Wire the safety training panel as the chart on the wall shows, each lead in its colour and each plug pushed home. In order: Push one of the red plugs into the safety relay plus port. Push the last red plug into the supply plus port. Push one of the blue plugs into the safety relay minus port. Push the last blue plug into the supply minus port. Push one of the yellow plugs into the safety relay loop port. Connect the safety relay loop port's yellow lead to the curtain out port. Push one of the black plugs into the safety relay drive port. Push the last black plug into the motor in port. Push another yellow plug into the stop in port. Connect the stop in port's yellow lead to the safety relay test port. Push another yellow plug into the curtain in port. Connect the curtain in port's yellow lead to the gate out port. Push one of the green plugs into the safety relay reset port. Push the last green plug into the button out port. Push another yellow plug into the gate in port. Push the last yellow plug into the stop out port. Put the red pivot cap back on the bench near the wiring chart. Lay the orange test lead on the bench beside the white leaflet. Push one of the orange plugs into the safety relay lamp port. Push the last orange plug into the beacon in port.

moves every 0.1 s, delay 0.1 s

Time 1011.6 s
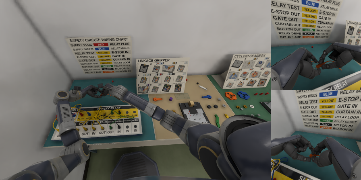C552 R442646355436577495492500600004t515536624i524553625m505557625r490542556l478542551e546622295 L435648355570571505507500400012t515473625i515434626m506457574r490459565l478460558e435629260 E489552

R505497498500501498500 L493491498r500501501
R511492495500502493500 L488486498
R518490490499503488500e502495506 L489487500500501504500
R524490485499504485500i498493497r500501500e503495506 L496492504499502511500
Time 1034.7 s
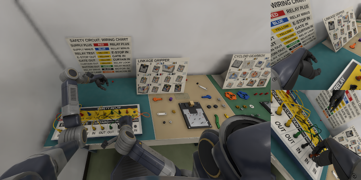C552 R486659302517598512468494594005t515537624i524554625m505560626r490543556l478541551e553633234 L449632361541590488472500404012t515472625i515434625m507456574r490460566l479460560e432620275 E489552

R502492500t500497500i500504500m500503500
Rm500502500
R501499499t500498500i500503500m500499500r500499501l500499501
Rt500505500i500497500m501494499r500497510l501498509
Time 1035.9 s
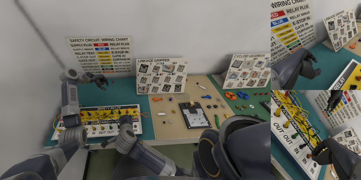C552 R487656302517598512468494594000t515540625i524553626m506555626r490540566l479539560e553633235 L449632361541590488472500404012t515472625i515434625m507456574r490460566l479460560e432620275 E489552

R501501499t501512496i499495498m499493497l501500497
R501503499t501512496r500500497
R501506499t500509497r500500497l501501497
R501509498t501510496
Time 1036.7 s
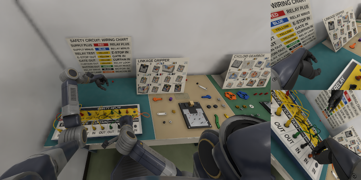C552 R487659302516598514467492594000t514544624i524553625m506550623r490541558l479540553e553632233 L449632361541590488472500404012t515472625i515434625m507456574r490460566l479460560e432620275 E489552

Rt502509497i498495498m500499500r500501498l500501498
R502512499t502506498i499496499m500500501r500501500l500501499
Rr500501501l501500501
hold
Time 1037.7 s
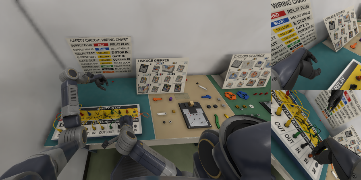C552 R487658302516598513467493594000t514544624i524553626m505550624r490542560l479540554e553632233 L447632361539591490476500403014t515473625i515433625m506456574r490460566l479460560e432621274 E489552

R501497501t500494500i500503500m501506501r499501504 L465493481500490506500
R501495500t500486501i501511501m500513502r500500502l500499504 L460493479500491505500i500498500
R501492499t500494501i499504500m500505501r500500502l500500502 L459493479500491505500
R500488499t500488500i499511500m500511500 L461493480500492505500
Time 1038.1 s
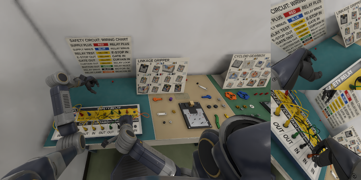C552 R487657302517598512468494594014t515533624i525561626m506562625r490542564l479539559e553633236 L429629352531595497494499400028t515483624i515424625m506456574r490460566l479460560e429624267 E489552

R500485499t500497500i499502500m500502500r500499501 L463494481500492505500
R501480500t500490500i500509500m500509500r500499501 L467495483500492505500
R502476500t500490500i500509500m500509500e508502568 L472497485500492505500
R503474500i500509500r500499501e503497574 L479499489500491506500
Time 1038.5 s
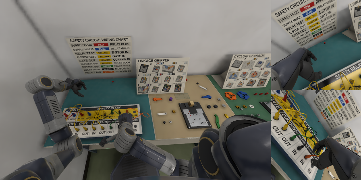C552 R487649303517598512468494594030t515524625i524569626m506570625r490541565l478539559e555635255 L413627345524597501507499400028t515483624i515424625m506456574r490460566l479460560e427625264 E489552

R501471499e493492560 L486500492500490506500
R501469499 L494500495500493504500
R502470499i500501500m500501500e483493526 L499499497
R512480506497502504500e498502494
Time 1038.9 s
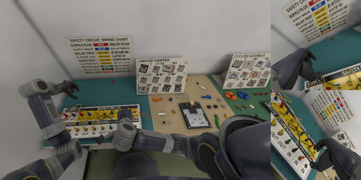C552 R487638302517598512468494594044t515517624i524576626m506576625r490540566l478539559e552632272 L407627342517598504519500402028t515483624i515424625m506456574r490460566l479460560e428627261 E489552

R525490514495504509500e514508464
R537494520496504510500e515509448
R542494524498503508500e505506448
R543493525498502506500e496502460
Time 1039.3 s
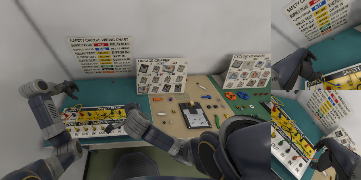C552 R497632308507600506472496596045t515517624i524577626m506577625r490540566l478539559e555634261 L407627341517598504519500402028t515483624i515424625m506456574r490460566l479460560e428627261 E489552

R543493525498502506500e494500478
R542494526498502506500e497500494
R542494525498502505500e501500507
R538494522498502505500
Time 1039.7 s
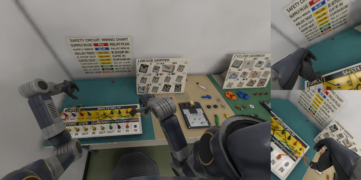C552 R515629320497600502475497597045t515517624i524577626m506577625r490540566l478539559e553635250 L407627342517598504519500402028t515483624i515424625m506456574r490460566l479460560e428626262 E489552

R533496519498502506500
R528498515497503507500
R521500511497503508500
R511500505498502505500
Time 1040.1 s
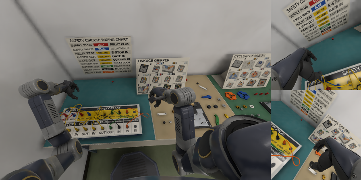C552 R530627329486599498479499598045t515517624i524577626m506577625r490540566l478539559e556635256 L407627342517598504519500402028t515483624i515424625m506456574r490460566l479460560e428627261 E489552

R503500501
hold
hold
hold
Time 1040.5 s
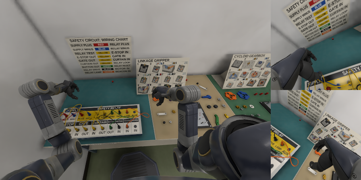C552 R532627330483599497481500598045t515517624i524577626m506577625r490540566l478539559e556635257 L407627342517598504519500402028t515483624i515424625m506456574r490460566l479460560e428627261 E489552

hold
hold
R500500498
hold
hold
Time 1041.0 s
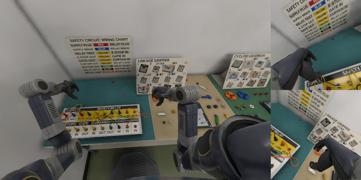C552 R532627330483599497481500598045t515517624i524577626m506577625r490540566l478539559e556635256 L407627342517598504519500402028t515483624i515424625m506456574r490460566l479460560e428627261 E489552

hold
hold
hold
hold
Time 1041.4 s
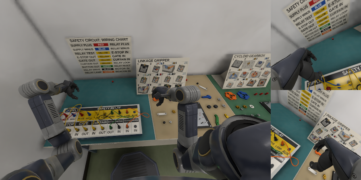C552 R532627330483599497481500598045t515517624i524577626m506577625r490540566l478539559e556635256 L407627342517598504519500402028t515483624i515424625m506456574r490460566l479460560e428627261 E489552

hold
hold
hold
hold
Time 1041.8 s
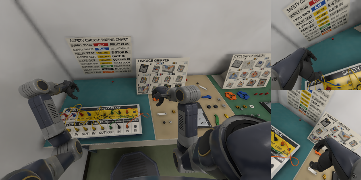C552 R532627330483599497481500598045t515517624i524577626m506577625r490540566l478539559e556635256 L407627342517598504519500402028t515483624i515424625m506456574r490460566l479460560e428627261 E489552

done
